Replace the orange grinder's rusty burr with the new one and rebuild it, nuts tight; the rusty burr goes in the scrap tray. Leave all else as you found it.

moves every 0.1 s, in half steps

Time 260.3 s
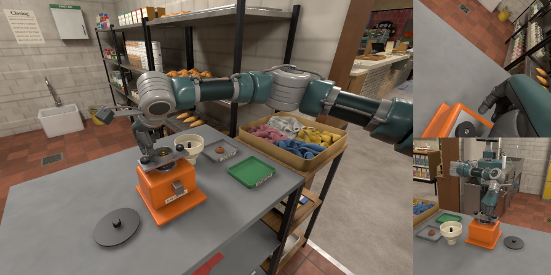C528 R455575362501600500439501579020t508522624i515570625m506544574r490541566l479539560e550529368

R467498465
R493500449t513506501e486494480
R524500441t516512500
R542500471t506507500
R541496511t499501500
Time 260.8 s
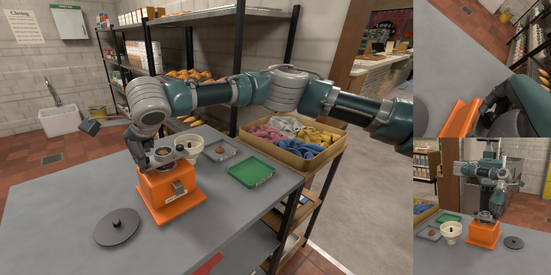C528 R455575351500600500439500579018t519524624i516571625m506544574r490541566l479539560e548528366

R540498528
R543498531500500497500i498497500
R514498523499486499500i497491499
R473498509500470500500t499499500i499490499
R466502502500462500500i500497499
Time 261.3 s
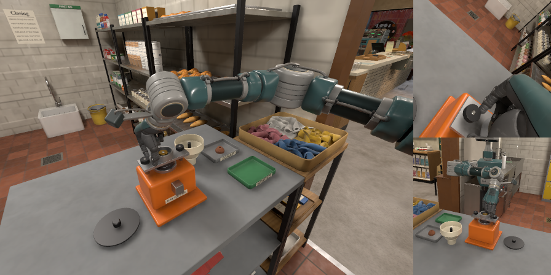C528 R459574357500600500430500572018t516524625i515570626m506544574r490541566l479539560e553529372

R483502497500462500500i500500499e508506511
R499498499500476500500i500501500
R503496500
hold
Rt500504500i500498500
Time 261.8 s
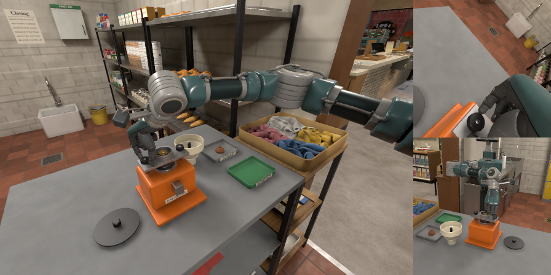C528 R456575357501600500418501558019t515523625i515570625m506544574r490541566l479539560e555529374

Rt500506500i500495500
hold
Rt500505500i500495500
Rt500502499i500499499
R500500497t500510497i501492497m500500499r500500499l500501499
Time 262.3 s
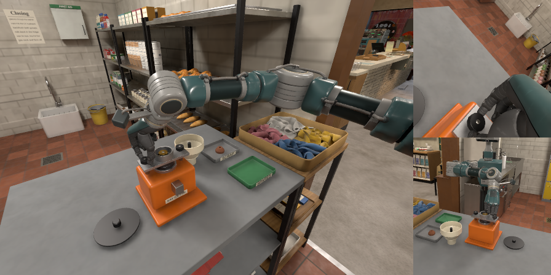C528 R456575357501600500418501558012t515528625i515566625m506544574r490540566l479539560e555529374

Rt501517494i502484495m500500497r500500497l500500497
Rt502521493i503481494l501500497
R500498497501506501500m500500497r500500497l501500497
R500498497500538500500m500500497r500500497l501501497
R500498497500574500500t502521493m500500497
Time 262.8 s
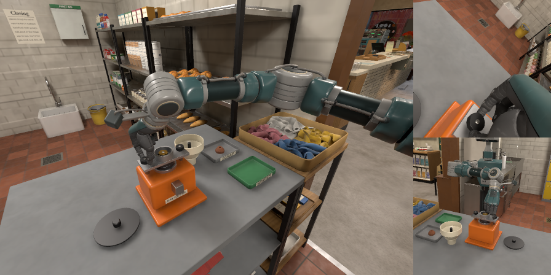C528 R456575357501600499430501572009t514529624i516563624m506544569r490540561l479540555e553529372

R499498496500592500500t503521493m500500497r500500497l500500498e441492424
R499498496501588499500m500500497r500500497l500500498
R500498497501558499500t509520494m500500497l500500498
Rt513520494m500500497r500501498l500501498
R502498496501504501500
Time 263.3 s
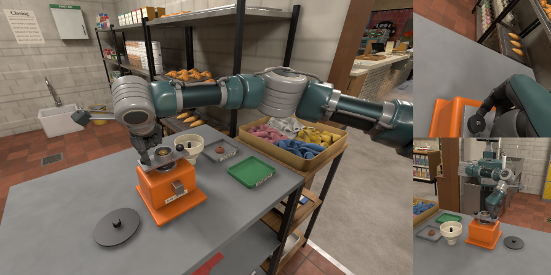C528 R456575357501600500474501597008t508530623i517562624m506544565r491541558l479540552e543529358

Rt514521494i501485495m500501498r499501498l500501499
R500498497
Rt510516495i501489496
Rt503505499i501496499r500500501
Rt499499500i501500500m500499501r501500501
Rt500499500i501501500
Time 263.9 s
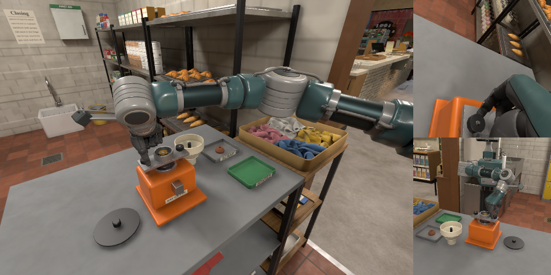C528 R456575357500600500474500597010t509529624i516563625m506545563r490541557l478541551e543528358

Rt500498500i500502500
Rt501498500i500502500
Rt502494500i500506500m500500502r500500501l500499501
Rt504493500i499508500m500499505r499499504
Rt505495500m500500506l500499505
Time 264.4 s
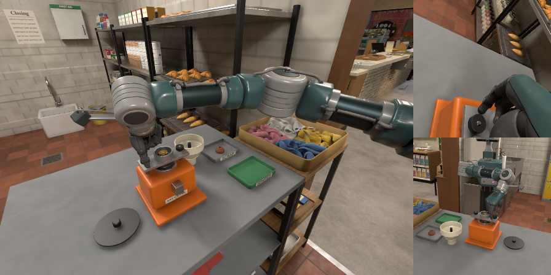C528 R456575357500600500474500597021t511521624i516571625m506543568r490541560l478540553e543528358

Ri499503501m500500506
Rt503499501i500501501m500500505r500500502
R501498499r500500502l500500502
R501494499m500500502r500500502
R501482499r500500502l500500502
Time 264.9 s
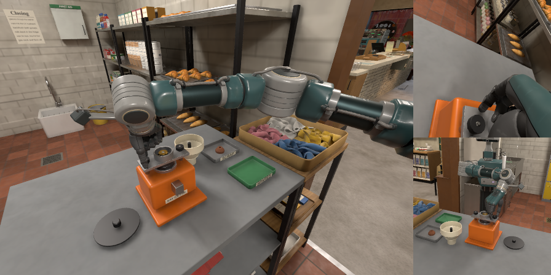C528 R456574357500600500474500597023t515520625i516573626m506543574r490540563l478540557e543528358

R504468499500498500500t500503500i499497500r500500503l501499502
R511458506500486500500t501507499i500494499r500500502
R522454515500474500500t501503500i500498500r500500502
R538460525500466500500t500501500e549476563
R547470532500464500500e565480574
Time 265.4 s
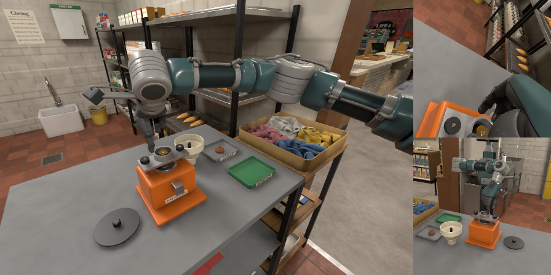C528 R462564361500600500456500590018t515524625i515570626m506543574r490540566l479539559e550523366

R554482537500464500500
R553492538500464500500
R551502537499462499500
R549514534499462499500
R542530529500464500500
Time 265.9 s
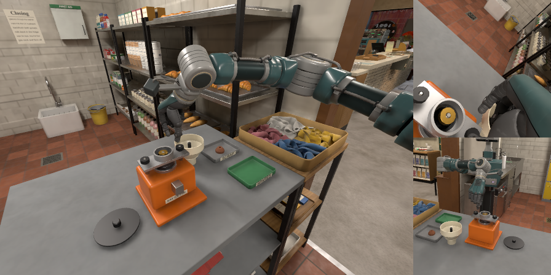C528 R475564371500600500428500570018t515524625i515570626m506543574r490540566l479539559e569524385

R532544522500466500500
R518550510500476500500e532528525
R506548500500486500500e514522512
R500528494
R500510497
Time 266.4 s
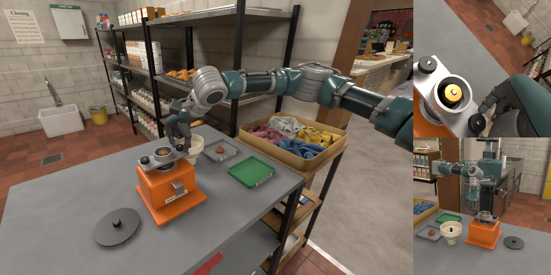C528 R478575374500600500418500557018t515524625i515570626m506543574r490540566l479539559e577530391

hold
Rt500503500i500496500
Rt500505500i500494500
Rt500505500i500494500
Rt500505500i500495500
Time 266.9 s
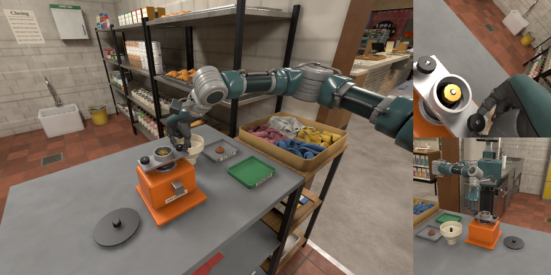C528 R478575374500600500418500558013t515527625i516565626m506543574r490540566l479539559e577530391

Rt500505499i500495499r500500499
Rt501511497i501489497m500500497r500500497l500501498
R500500497500506500500t501510497l501500497
R500500497500538500500t501512497i502489497m500500497r500500497l501500497
R499498496500574500500m500500497r500500497l501501497
R499498496501592499500t502512497i501489497m500500497r500500497l500500498e435484455
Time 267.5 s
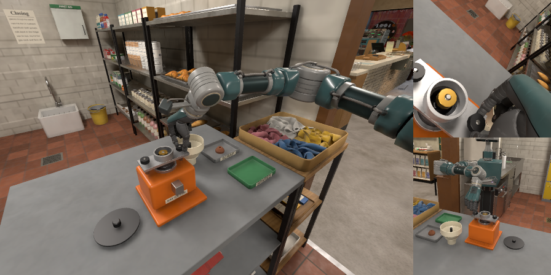C528 R478575374500600499437501577010t512528624i516563626m507543570r490540562l479539556e571529388

R500498497501590499500t505514496i501488496m500500497r500500497l500500498
R503498497501558499500t508514497m500500497r500500497l500500498
Rm500500497l500501498
R501498499500504500500m500500497r500501497l500501498
Rt509515496m500500497
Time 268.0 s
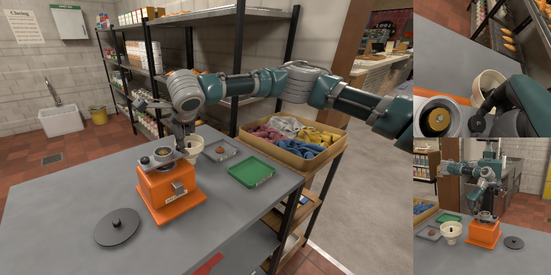C528 R478575374501600499474501597010t511528624i516562625m507544565r490540558l479540553e563528381

Rt507512498i501491498r500501499
Rt501504499i500497499m500500501r500500501
Rt499500500i500501500r500499501l500500501
Rt499499500i500501500r500499501
Rt500498500i500502500
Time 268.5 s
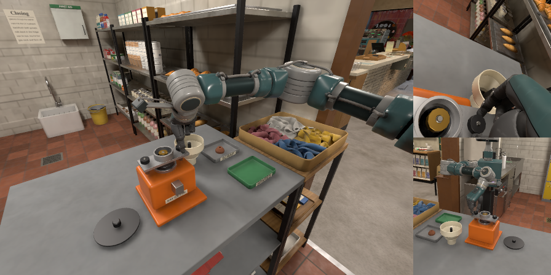C528 R478575374501600499474501597013t510526625i516564625m507544565r490540558l478540553e563528381

Rt501498500i500502500
Rt502495500i500506500m500500502r500500501l500499501
Rt503494500i500508500m500499503r500500503l500500502
Rt503496500m500498504r500499504l500500502
Rm500500506l501498503
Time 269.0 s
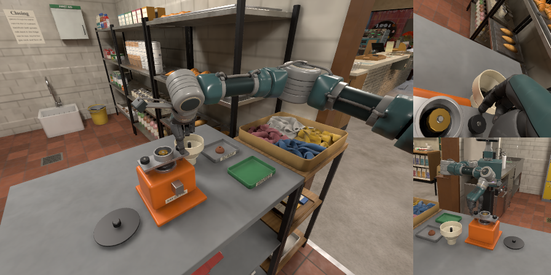C528 R478575374501600499474501597022t513520625i516572625m507542569r491539562l478540555e562528381

Rt502500500r500500502l501498503
Rm499501504r500500502l501499503
hold
R502498496r500500502
R502494496l500500501
R500482497i499500500
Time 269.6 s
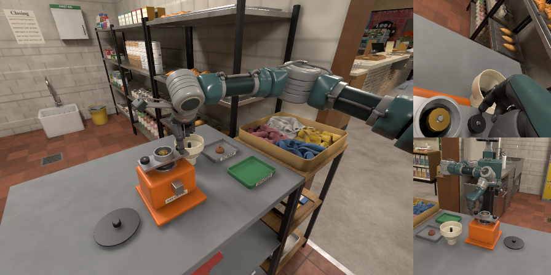C528 R478575374501600499474501597023t515520625i516573625m506543574r491539565l479538558e563528381

R500470500t500498500i499503500r499501501
R501468513500494500500t500492500i499508500l500501501
R501476533500488500500t500487500i500513500
R503488564500482500500t500483500i500517500
R502496586501476501500t500482500i500518500e540504531
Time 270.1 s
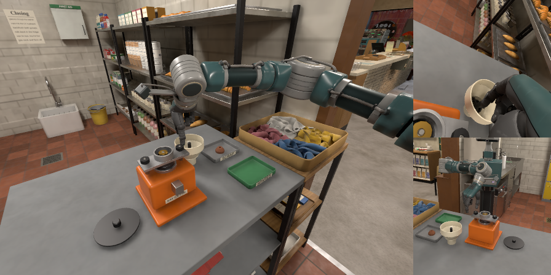C528 R478568381501600499467501594042t515508625i515586626m506543574r490540566l479539560e566526384

R502508598501472501500t500482499i500517499e545510532
R503518596500472500500t500486498i500513498e542520529
R504536591500474500500e532530525
R502546578501474501500
R502552551501478501500
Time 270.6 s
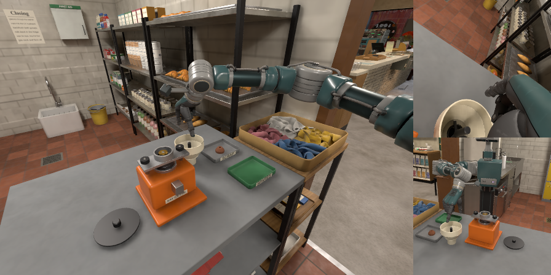C528 R479575407501600499445501583071t515488623i515605624m506543574r490540566l479539560e576531391

R501548524501484501500
R500530506
hold
R502500496
hold
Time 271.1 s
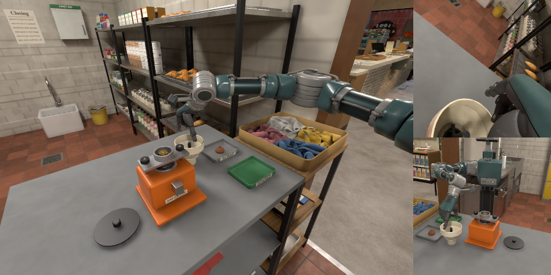C528 R479582410500600500439500579071t515488623i515605624m506543574r490540566l479539560e578535392

hold
hold
R499498496
hold
R500498494
hold
